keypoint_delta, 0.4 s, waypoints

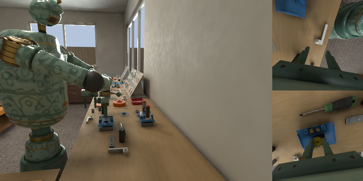R -187 352 978, 0 100 0, 16 0 -99, 30. L -320 342 1120, 0 100 0, -99 0 -16, 55. Base. Camera 1216, 0 20 98, 100 -1 0

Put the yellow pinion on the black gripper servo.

R500507502503501488499500511 L500500499502500500501500502 B500500500
